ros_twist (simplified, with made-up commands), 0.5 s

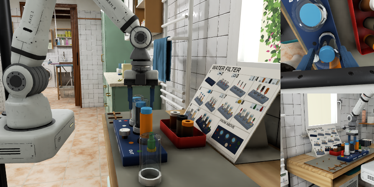R 456 -46 137, 0 0 -100, 100 -9 0, 59. Base. Camera 422 -761 309, 4 98 -18, 100 -4 0

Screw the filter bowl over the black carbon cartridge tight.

twist: {linear: {x: 0.000, y: -0.002, z: 0.001}, angular: {x: 0.01, y: 0.00, z: 2.09}}
gripper: {position: 0.059}
cmd_vel: {linear: {x: 0.000, y: 0.000}, angular: {z: 0.000}}
